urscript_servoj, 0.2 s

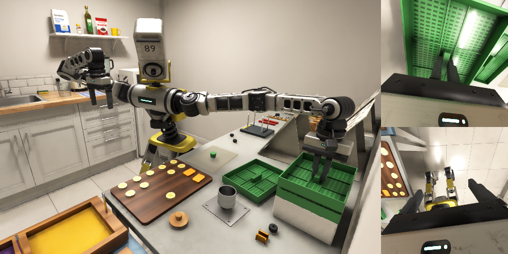R joints 121 38 -78 119 -52 103 -91, 281 -111 262, 0 0 -100, 0 -100 0, 110. L joints 59 106 -57 50 -86 98 -64, 152 753 137, 0 0 -100, -18 -98 0, 14. Torso joints 357. Base. Camera 809 716 486, -78 -51 -35, -55 83 0
servoj([2.1171, 0.6565, -1.3602, 2.0804, -0.9103, 1.7981, -1.5913]) # right
rq_move(0) # right
servoj([1.0348, 1.8560, -0.9956, 0.8785, -1.4940, 1.7094, -1.1156]) # left
rq_move(224) # left
set_torso([0.357])
set_base([0.000, 0.000, 0.0000])

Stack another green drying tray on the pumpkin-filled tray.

servoj([2.1169, 0.6578, -1.3600, 2.0813, -0.9103, 1.7980, -1.5915]) # right
servoj([1.0365, 1.8578, -1.0021, 0.8819, -1.4907, 1.7054, -1.1145]) # left
rq_move(254) # left
set_base([0.000, 0.000, 0.0003])
